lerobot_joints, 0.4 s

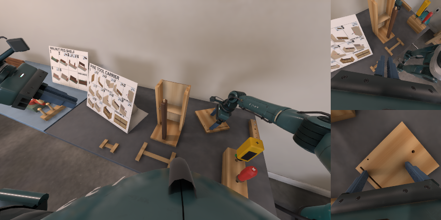R joints 68 31 -90 50 -82 62 -64, 590 -233 29, 6 28 -96, 98 -21 0, 104. L joints 89 101 -72 125 124 -73 139, 340 314 356, 28 -57 -77, -91 -42 -2, 9. Torso joints 480. Base. Head 6 46. Camera 108 9 590, 70 7 -72, 10 -100 0
{"right_j1.pos": 68.3, "right_j2.pos": 30.7, "right_j3.pos": -89.5, "right_j4.pos": 49.6, "right_j5.pos": -81.8, "right_j6.pos": 61.6, "right_j7.pos": -64.0, "right_grip.pos": 94, "left_j1.pos": 89.1, "left_j2.pos": 100.7, "left_j3.pos": -72.1, "left_j4.pos": 124.6, "left_j5.pos": 124.4, "left_j6.pos": -72.8, "left_j7.pos": 138.6, "left_grip.pos": 8, "t1.pos": 480.1, "forward.pos": 0.0, "left.pos": 0.0, "turn_left.pos": 0.0, "pan.pos": 5.7, "tilt.pos": 45.7}

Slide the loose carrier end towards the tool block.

{"right_j1.pos": 67.9, "right_j2.pos": 33.2, "right_j3.pos": -91.7, "right_j4.pos": 52.7, "right_j5.pos": -84.3, "right_j6.pos": 63.5, "right_j7.pos": -72.4, "right_grip.pos": 95, "left_j1.pos": 89.1, "left_j2.pos": 100.2, "left_j3.pos": -72.0, "left_j4.pos": 124.5, "left_j5.pos": 124.2, "left_j6.pos": -72.9, "left_j7.pos": 139.0, "left_grip.pos": 9, "t1.pos": 479.4, "forward.pos": 0.0, "left.pos": 0.0, "turn_left.pos": 0.0, "pan.pos": 5.6, "tilt.pos": 45.7}
